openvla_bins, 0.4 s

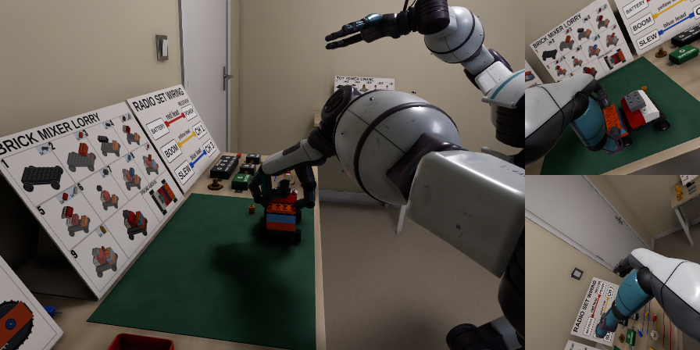R 227 -417 1027, -96 26 -9, -13 -14 98, 119, tips 21 -14 152, 30 130 154, 6 130 155. L 42 70 761, -3 90 44, 99 7 -8, 33, tips 24 -21 138, 24 -95 139, 9 -55 81. Base. Camera 414, 4 -94 -35

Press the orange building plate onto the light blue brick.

128 128 128 128 128 128 255 128 128 128 128 128 128 128 128 128 129 121 126 128 128 128 38 128 128 128 128 128 128 128 128 128 128 128 128
